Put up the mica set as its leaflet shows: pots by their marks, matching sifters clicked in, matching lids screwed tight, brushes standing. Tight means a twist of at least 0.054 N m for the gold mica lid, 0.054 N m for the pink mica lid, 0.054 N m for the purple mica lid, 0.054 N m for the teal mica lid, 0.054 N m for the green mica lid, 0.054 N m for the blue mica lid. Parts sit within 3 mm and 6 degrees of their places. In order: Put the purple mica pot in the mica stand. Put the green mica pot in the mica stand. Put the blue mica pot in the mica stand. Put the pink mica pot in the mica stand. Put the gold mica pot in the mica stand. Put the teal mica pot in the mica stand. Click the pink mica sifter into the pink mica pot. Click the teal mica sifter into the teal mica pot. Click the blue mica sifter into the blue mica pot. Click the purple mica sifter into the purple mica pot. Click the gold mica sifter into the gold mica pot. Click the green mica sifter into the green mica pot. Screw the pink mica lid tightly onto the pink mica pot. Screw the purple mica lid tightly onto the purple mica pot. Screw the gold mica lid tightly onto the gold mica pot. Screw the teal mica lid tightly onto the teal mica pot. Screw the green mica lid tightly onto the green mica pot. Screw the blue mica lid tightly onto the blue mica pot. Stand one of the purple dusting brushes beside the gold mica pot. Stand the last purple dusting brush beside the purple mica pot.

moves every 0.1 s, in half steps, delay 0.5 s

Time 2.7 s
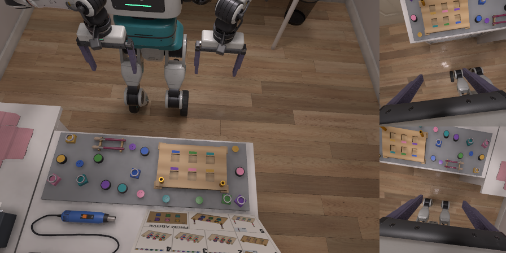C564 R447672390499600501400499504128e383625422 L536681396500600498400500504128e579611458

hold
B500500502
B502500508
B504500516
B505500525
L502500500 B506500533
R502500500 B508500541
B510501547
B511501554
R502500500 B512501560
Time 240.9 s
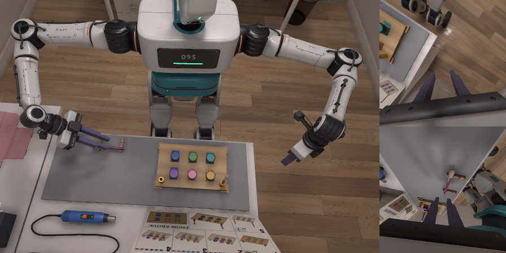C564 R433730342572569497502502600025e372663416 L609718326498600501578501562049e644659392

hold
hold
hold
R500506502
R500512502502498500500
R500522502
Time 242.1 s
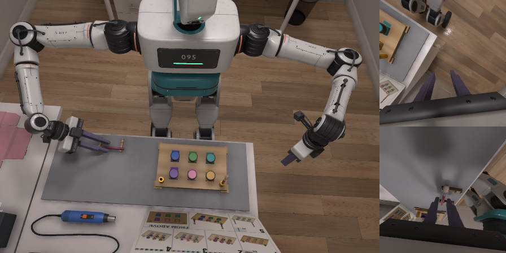C564 R432739343571570498503499600025e372663413 L609718326498600501578501562049e644659392

R500500500
hold
hold
R498496500
R498490500
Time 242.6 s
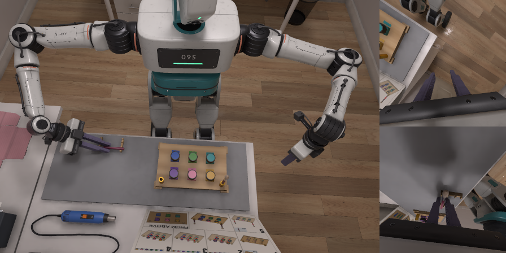C564 R432741343571570498503499600009e372663412 L609718326498600501578501562049e644659392

R498478500
R502464499498500500500
R511442496492494500500
R523422491481484504500
R544410478460466511500
R564408466443450515500
R576428456434438519500
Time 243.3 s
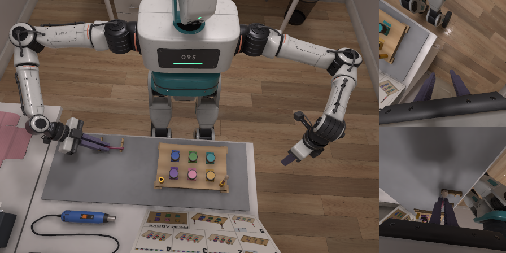C564 R432739343571570498503499600009e372663413 L609718326498600501578501562049e644659392

R582454449429432522500
R582480448430432527500
R580496449431432529500
R579502451433430529500e523460419 Le500502500
R580500449437430532500e530450415
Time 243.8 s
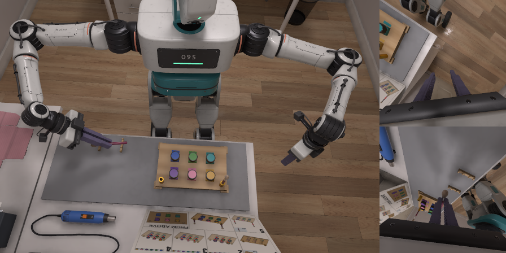C564 R443716337565575493472532591009e372661411 L609718326498600501578501562049e644659392

R576498446438432535500 L500502500e498498500
R575502446442432538500
R572502447446432539500
R570502449450436539500
R562500457459446535500
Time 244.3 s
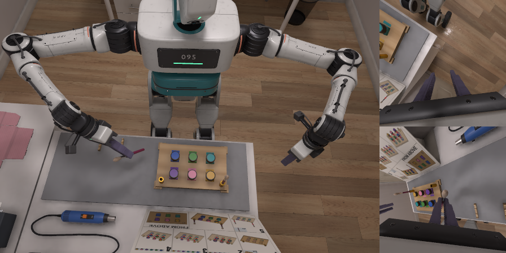C564 R465713323552583481419555521009e378652388 L609718326499600501578501562049e644660392

R547498466471458528500
R527502480482476516500
R512506493492490506500
R502508499e507492497
R500508498e504494499
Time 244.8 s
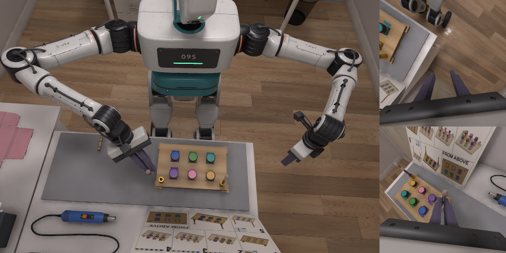C564 R483713310539586468415520451009e390646368 L609718326499600501578501562049e644659392

R500504500e502500499
Re500500500
hold
hold
hold
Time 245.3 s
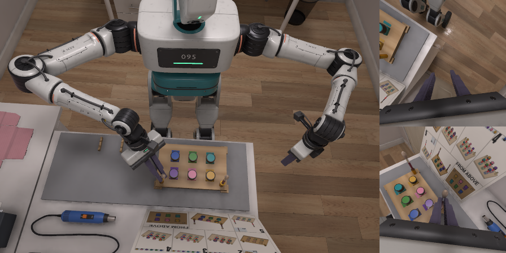C564 R490714305534586462426499432009e399643361 L609718326498600501578501562049e644659392

R500506500
R501512502
R501512502
R502508500
R504504499
R505504497498500500500
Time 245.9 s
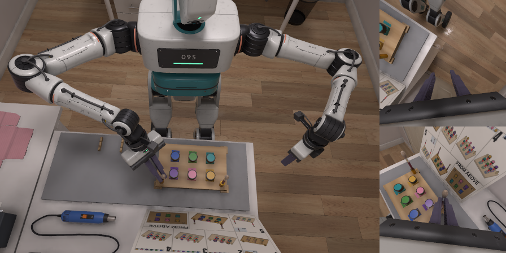C564 R490715305534586462426499432009e399643361 L609718326498600501578501562049e644659392

R500504500493500494500
R494506507486500489500
R491506510483500484500
R493508511483500484500
R496506507
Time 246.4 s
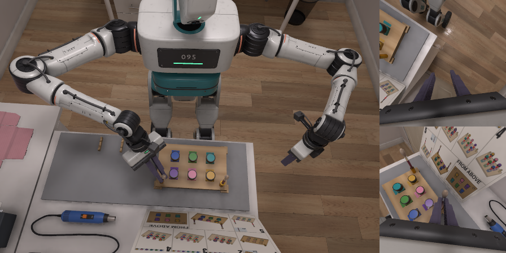C564 R490717306534586462426500433009e399644360 L609718326498600501578501562049e644659392

R499502504497500497500
hold
R500500500
hold
R498508501497500495500
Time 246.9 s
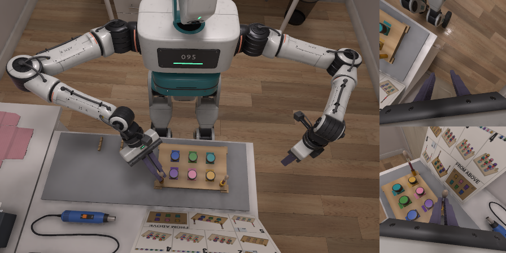C564 R489719307543577452426499433009e391650366 L609718326498600501578501562049e644659392

R497518503494500492500
R497522503494500492500
R497522503495500495500
R500518502
R500514500
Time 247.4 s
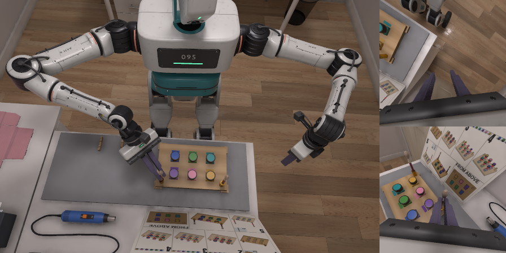C564 R489719307543576451426499433009e390651367 L609718326498600501578501562049e644659392

R500508500
hold
hold
R500500500500500500523
hold
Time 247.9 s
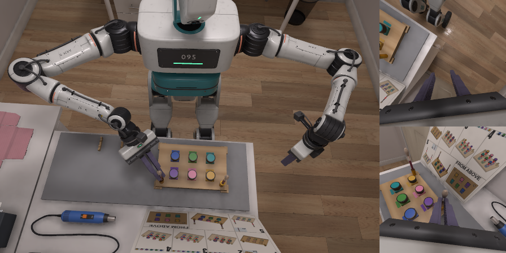C564 R488724308547571448426499433009e388656369 L609718326498600501578501562049e644659392

hold
hold
hold
hold
hold
R498498501
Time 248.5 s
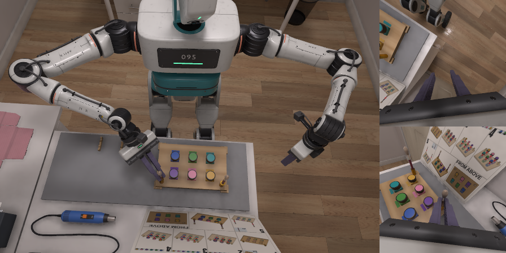C564 R488725308547571448426499433030e388657369 L609718326498600501578501562049e644659392

R492488508
R481474518
R470458532
R461446542
R458438546
R459436544
R466446539
R475460529
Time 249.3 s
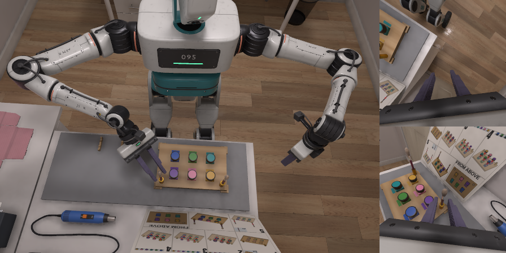C564 R485721311547571448426499433032e384655375 L609718326498600501578501562049e644659392

R486476517
R494490507
hold
hold
hold
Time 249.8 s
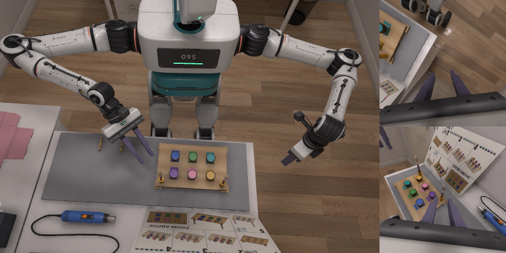C564 R475705322547571448426499433032e376654393 L609718326498600501578501562049e644659392

hold
hold
hold
R500500502
hold
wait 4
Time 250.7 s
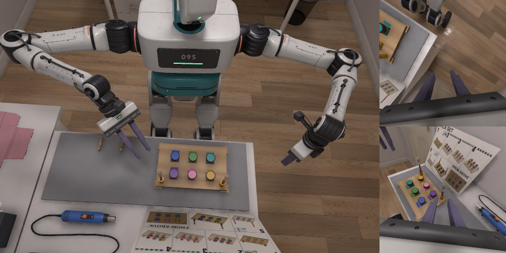C564 R474703324547571448426499433032e376654395 L609718326498600501578501562049e644659392

hold
hold
hold
hold
hold
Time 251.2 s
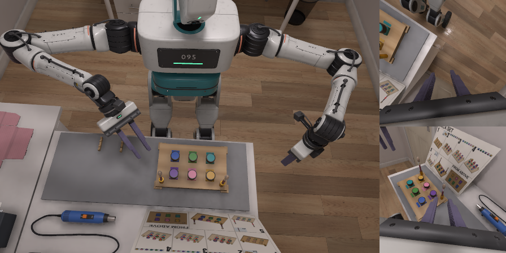C564 R474703324547571448426499433032e375654395 L609718326498600501578501562049e644659392

hold
hold
hold
hold
hold
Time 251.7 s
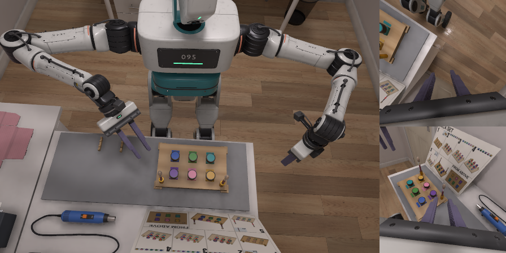C564 R474703324547571448426499433032e375654395 L609718326498600501578501562049e644659392

done
